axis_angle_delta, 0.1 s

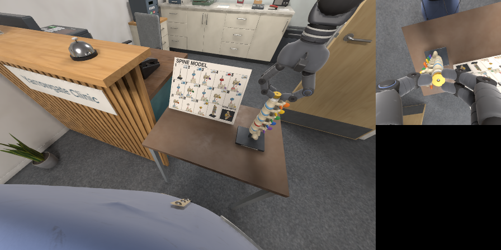R 595 -102 285, 0 -1 -100, 20 98 -1, 18, tips 0 -24 159, 15 15 160, -15 17 160. Base. Camera 124 29 575, 57 27 -78, 43 -90 0

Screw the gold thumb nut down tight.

position: 0.0 -0.1 0.0; rotation: -0.02 -0.01 -1.00 16.5; gripper: 0.3; thumb: 0.0 0.3 -0.1; index: 0.0 -0.1 0.0; middle: 0.0 -0.4 -0.2
base: 0.0 0.0 0.0
